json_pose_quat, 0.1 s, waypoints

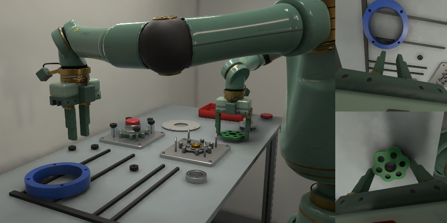R 333 -124 844, 0 0 -100, -100 -5 0, 88. L 543 396 959, 0 0 -100, -8 -100 0, 27. Base. Camera 5 981 1195, 45 -86 -24, -89 -46 0
{"right": {"position": [0.333, -0.124, 0.844], "rotation": [0.001, -0.725, 0.689, 0.000], "gripper": 0.088}, "left": {"position": [0.543, 0.396, 0.959], "rotation": [0.000, 0.999, -0.042, -0.001], "gripper": 0.027}, "base": [0.000, 0.000, 0.000]}

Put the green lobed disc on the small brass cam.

{"right": {"position": [0.332, -0.124, 0.862], "rotation": [-0.002, -0.721, 0.693, 0.001], "gripper": 0.078}, "left": {"position": [0.543, 0.396, 0.958], "rotation": [-0.003, 0.999, -0.046, 0.001]}}
